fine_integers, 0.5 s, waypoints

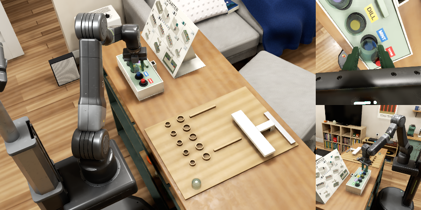R 424 429 127, 0 0 -100, 90 -43 0, 40. Base. Camera 7 -916 1432, 23 62 -75, 90 -43 -8
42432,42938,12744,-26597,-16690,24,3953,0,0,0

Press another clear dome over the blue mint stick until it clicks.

42476,42706,10119,-26599,-16689,31,0,20,-16,1
